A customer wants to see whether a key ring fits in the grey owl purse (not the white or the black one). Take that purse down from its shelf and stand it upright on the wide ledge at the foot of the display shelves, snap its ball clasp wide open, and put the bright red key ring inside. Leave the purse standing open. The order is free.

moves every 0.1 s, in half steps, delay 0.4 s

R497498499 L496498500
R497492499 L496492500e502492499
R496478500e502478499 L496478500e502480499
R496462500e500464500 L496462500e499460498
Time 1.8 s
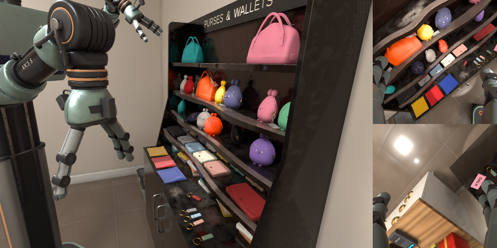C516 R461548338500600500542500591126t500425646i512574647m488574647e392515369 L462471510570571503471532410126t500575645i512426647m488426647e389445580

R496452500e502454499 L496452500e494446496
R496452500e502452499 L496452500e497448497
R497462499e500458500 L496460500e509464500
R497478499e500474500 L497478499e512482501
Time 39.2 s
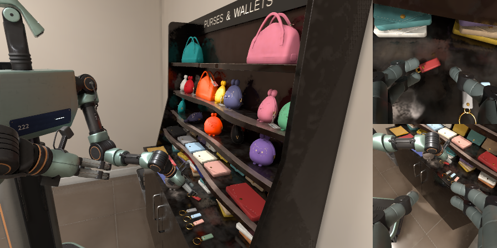C516 R442570376536556575593486465046t500468645i512531647m488531647e364587356 L510643467562575524535500406039t500528645i512471646m488473647e402603488

Lt500495500i500504500m500505500
Lt500495500i500504500m500505500
Lt500495500i500504500m500505500
Lt500495500i500504500m500505500
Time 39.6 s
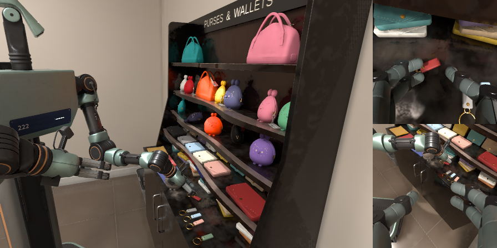C516 R442570376536556575593486465046t500468645i512531647m488531647e364587356 L510643467562575524535500406028t500522645i512476646m488478647e402603488

Lt500495500i500504500m500505500
Lt500495500i500504500m500505500
Lt500497500i500504500m500504500
Li500504500
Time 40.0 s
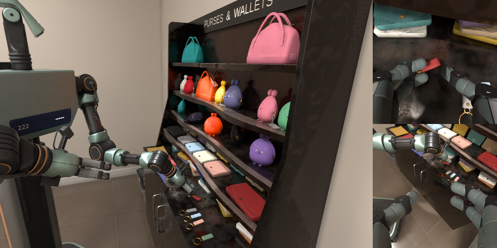C516 R442570376536556575593486465046t500468645i512531647m488531647e364587356 L510643467562575524535500406017t500516645i512481646m488484647e402603488

Li500504500
Li500501500
L506502504t500496499i500502499m500503499
L518510507t500499500i500502500m500501500
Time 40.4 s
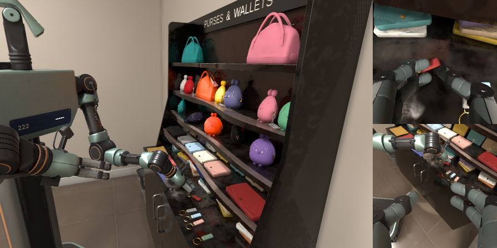C516 R442570376536556575593486465046t500468645i512531647m488531647e364587356 L510643467562575524535500406007t500511645i512485646m488489647e402603488

L527518512t500497499i500502500m500503499
L532520514t500502501i500502501m500499501
L525518511m500499500
L513516505
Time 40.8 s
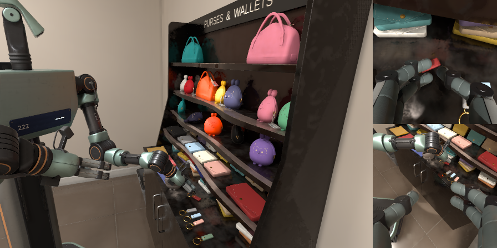C516 R442570376536556575593486465046t500468645i512531647m488531647e364587356 L511644467562574524535500406003t500510645i512488646m488491646e403603488

L502516504t500501500m500499500
L499512503
L498510501
hold
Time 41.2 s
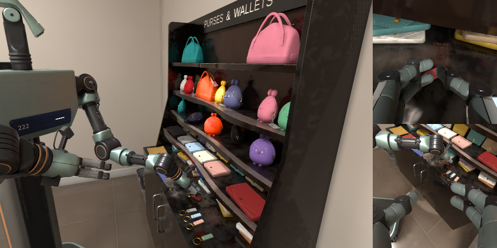C516 R442570376536556575593486465046t500468645i512531647m488531647e364587356 L517648469562575524535500406003t500511646i512490647m488491646e408601490

hold
hold
L488504497m500499501
L478504494
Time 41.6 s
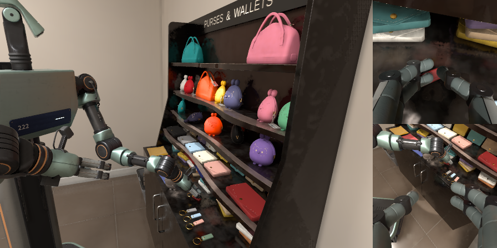C516 R442570376537556575593486465046t500468645i512531647m488531647e364587356 L517651469562574524535500406004t500511645i512490647m488491646e409601490

L467504490m500498501
L462504488
L459504487
L459504487m500497501
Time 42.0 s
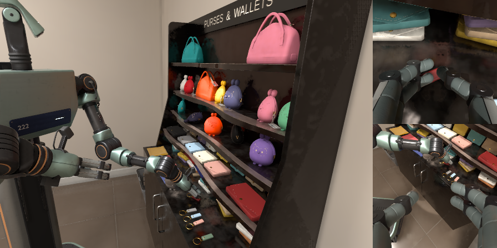C516 R442570376536556575593486465046t500468645i512531647m488531647e364587357 L515651469563574524535500406003t500511645i512490647m488491646e407602489

L465504489
L470504491
L481504497m500497502
L491502500t500504500i500496500m500493502
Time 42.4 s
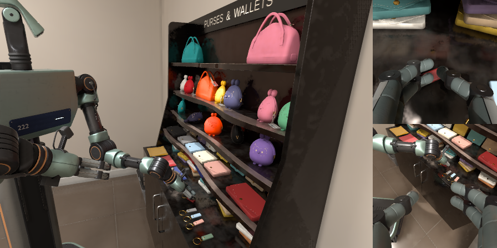C516 R442570376536556575593486465046t500468645i512531647m488531647e364587356 L508651466563574524535500406004t500511645i512490647m488491646e400604488

L496488502t500505500i500495500m500491502
L496472502501502502500t500504500i500496500m500491501
L499464503504512505500t500509500i500490500m500489500
L499468503507524510500t500503500i500496500m500498499
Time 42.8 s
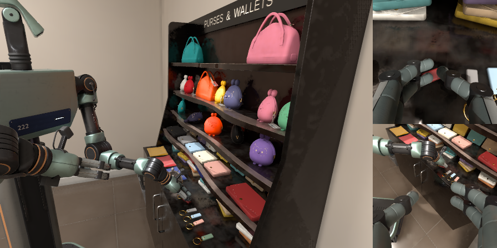C516 R442570376536556575593486465046t500468645i512531647m488531647e364587356 L505651465563574524535500406004t500511645i512490647m488490646e397604487

L500480504512536517500t500510500i500489500m500493499
L501490506515544520500t500503500i500496500m500499499
L501494508516548521500t500511500i500489500m500491500
L501494506514548522500t500503500i500497500m500497500
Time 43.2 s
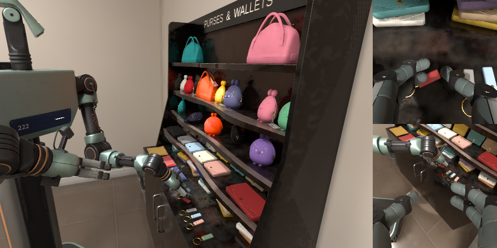C516 R442570376536556575593486465046t500468645i512531647m488531647e364587357 L504646465562576522530503405020t500519645i512483647m488480648e396605487

L500494504516548521500t500510500i500490500m500490500
L500494504516548521500t500503500i500497500m500497500
L500496504516546521500t500511500i500489500m500489500
L502494505513546520500t500503500i500497500m500497500
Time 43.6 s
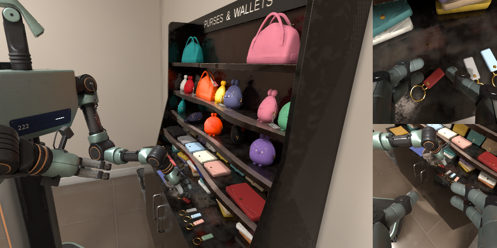C516 R442570376536556575593486465046t500468645i512531647m488531647e364587356 L505644465556582511497516401035t500527646i512475647m488475647e399605492

L502494505513544520500t500510500i500490500m500490500
L502494504512538517500t500503500i500497500m500497500
L499496503510528513500t500510500i500489500m500489500
L499498503506518508500t500515500i500485500m500485500
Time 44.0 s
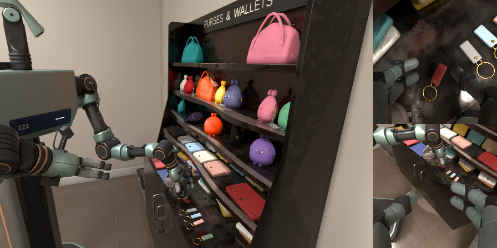C516 R442570376536556575593486465046t500468645i512531647m488531647e364587356 L505643466543590503456524413053t500536646i512466647m488466647e408603497

L498498501
Li500491499
hold
hold
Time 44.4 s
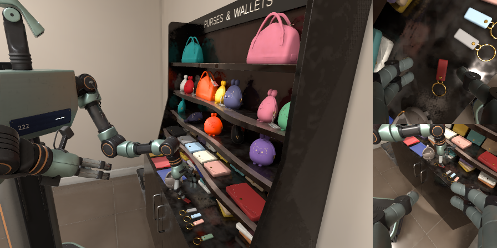C516 R442570376536556575593486465046t500468645i512531647m488531647e364587356 L505643466534594501436524427072t500545646i512456647m488456647e413601498

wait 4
L500498500
hold
hold
hold
Lt500501500i500499500m500498500
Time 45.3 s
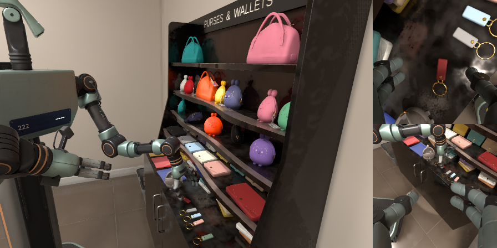C516 R442570376536556575593486465046t500468645i512531647m488531647e364587356 L505643466534594501436524427089t500554646i512447646m488448647e413601498

Lt500507501i500494501m500493501
Lt500511502i500489502m500487501
Lt500515501i500487501m500486500
Lt500513500i500486500m500485499
Li500489499
Lt500506498
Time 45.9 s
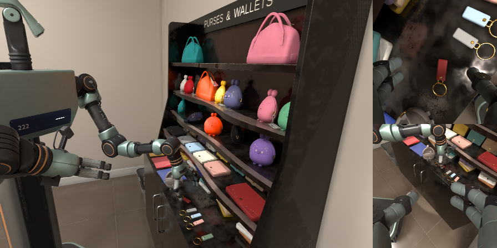C516 R442570376536556575593486465046t500468645i512531647m488531647e364587356 L505643466534594501436524427102t500560647i512441647m488441648e413601497

hold
Lt500502499
L498500501501500502500t500492500i500509500m500509500
L498502501500500504500t500488500i500512500m500512500
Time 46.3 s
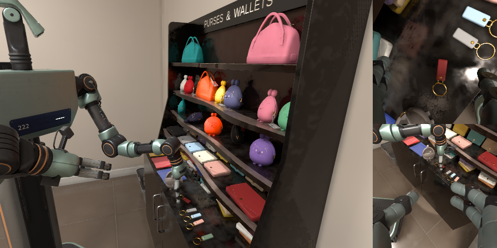C516 R442570376536556575593486465046t500468645i512531647m488531647e364587356 L505643466534594501436524427126t500573647i512426647m488426647e413601497

L498504501499502507500t500489500m500511500
L498508501500502511500t500491499i500510499m500510499
L498510501500500515500t500493499i500510499m500510499
L498510501499500518500t500494500i500511500m500511500
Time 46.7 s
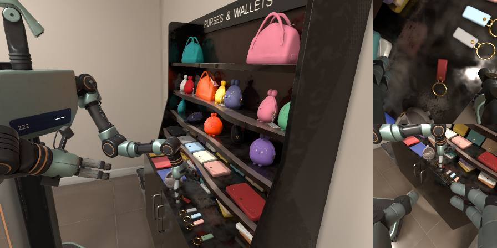C516 R442570376536556575593486465046t500468645i512531647m488531647e364587356 L505643466533595501436523427117t500568646i512434648m488434647e414600497

L498514501499502522500t500494500i500512500m500512500
L498518501500502524500t500494500i500512497m500512497
L500520500501502522500t500493500i500512494m500512493
L500520500500502520500t500492500i500513487m500513487
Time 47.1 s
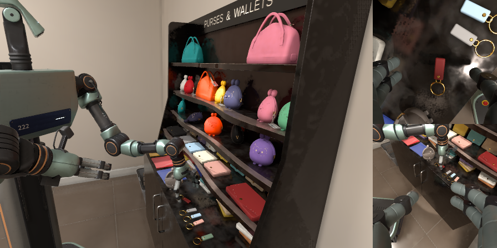C516 R442570376536556575593486465046t500468645i512531647m488531647e364587356 L505645466524597501433517427097t500558645i512444647m488445647e417599497

L498516501498502516500t500491498i500512487m500512487
L498510501499500512500t500491495i500511490m500511491
L498512501500500509500t500491491i500510495m500509495
L498520501t500490488i500502499m500502499
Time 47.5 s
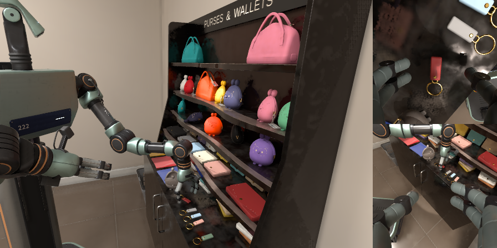C516 R442570376536556575593486465046t500468645i512531647m488531647e364587356 L504651466506600501430505429071t500550646i512462641m488462640e426592495

L498524501t500489488i500504499m500504499
L497522499t500491492
L497514499t500493497i500503500
L498508501i500500501m500501500
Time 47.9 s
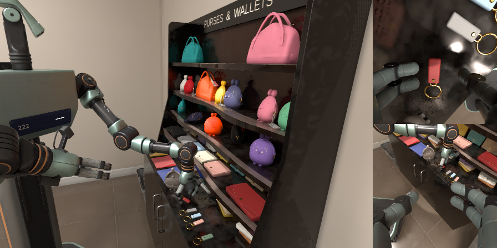C516 R442570376536556575593486465046t500468645i512531647m488531647e364587356 L504654466499600500430500429047t500538637i512474631m488474631e430588493

L499504503t500502503i500503499m500503499
Lt500497500i500501500m500501500
Lt500498499
Lt500496498i500502500m500501500
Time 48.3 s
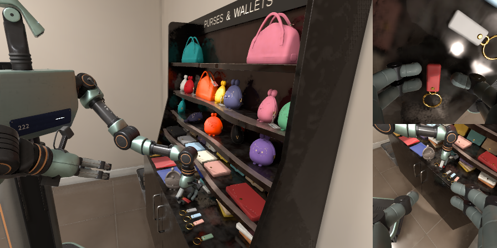C516 R442570376536556575593486465046t500468645i512531647m488531647e364587356 L504658466499600500430500429035t500528630i512475631m488476630e430588493

Lt500498499i500499500m500499500
Lt500495500i500505500m500505500
hold
Lt500496501
Lt500497500i500504500m500504500
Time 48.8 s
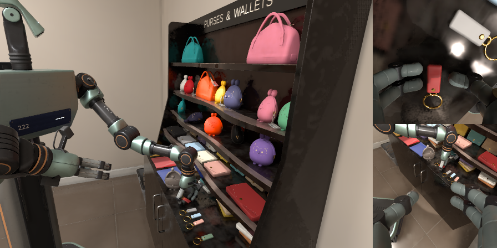C516 R442570376536556575593486465046t500468645i512531647m488531647e364587356 L504658466500600500430500429031t500525629i512477630m488477630e430588493

Lt500497500i500504500m500504500
L498500501t500497500i500504500m500504500
Lt500497500i500504500m500504500
Lt500501500i500504500m500504500
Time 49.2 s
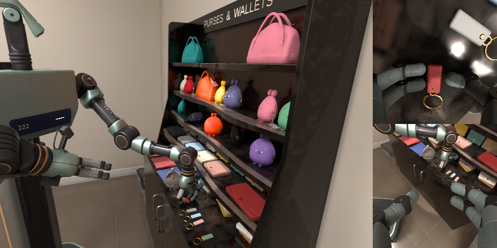C516 R442570376536556575593486465046t500468645i512531647m488531647e364587356 L504658466500600500430500429022t500521629i512481630m488481630e430588493

Lt500500499i500500501m500501500
Lt500498499i500501499m500501499
hold
Lt500495498i500502499m500502499
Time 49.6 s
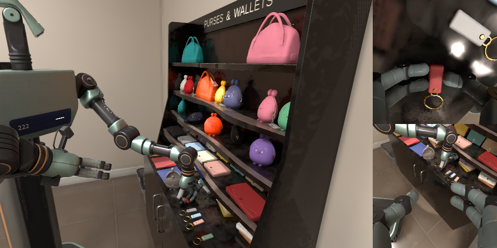C516 R442570376536556575593486465046t500468645i512531647m488531647e364587356 L504658466500600500430500429016t500518629i512485630m488485630e430588493

Lt500496499
L498500501
hold
hold
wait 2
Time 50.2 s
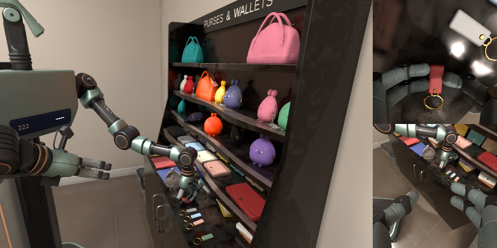C516 R442570376536556575593486465046t500468645i512531647m488531647e364587356 L504659466500600500430500429015t500518629i512486630m488485630e430588493

L498490501
L496480502
L496466502500500496500
L496458502500500489500
L490442502498504486500
L481430506495508485500
L464424513490514487500
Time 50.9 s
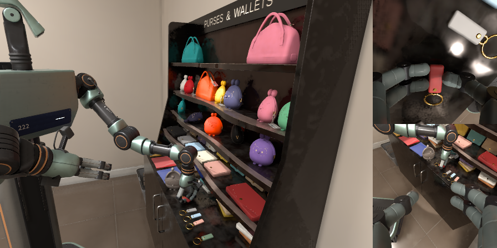C516 R442570376536556575593486465046t500468645i512531647m488531647e364587356 L504656466500600500430500429015t500518629i512486630m488485630e430589493

L449422518485520491500
L442422521483526496500
L442422521481526497500
L442420521481528497500
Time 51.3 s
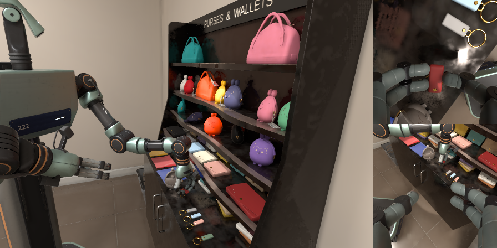C516 R442570376536556575593486465046t500468645i512531647m488531647e364587356 L502643467510599497427506432015t500518629i512486630m488485630e423594497

L442422523481528497500
L448432527479532496500
L457444532474538496500
L481476537471542498500
